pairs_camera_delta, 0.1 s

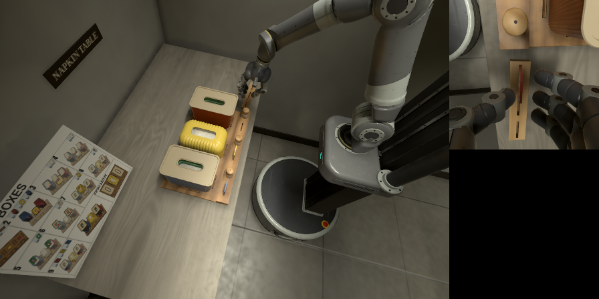R 124 -286 998, -18 44 88, -93 -36 -1, 22, tips 0 -23 176, 30 21 178, 0 22 178, -30 22 178. Base. Camera 836, 7 -48 -88

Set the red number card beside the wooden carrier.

position x=+0 y=+1 z=+2 grip=+1 thumb thumb_x=+0 thumb_y=+1 thumb_z=+0 index index_x=+0 index_y=-1 index_z=+0 middle middle_x=+0 middle_y=+0 middle_z=+0 ring ring_x=+0 ring_y=+0 ring_z=+0 | base forward=+0 left=+0 turn_left=+0.0
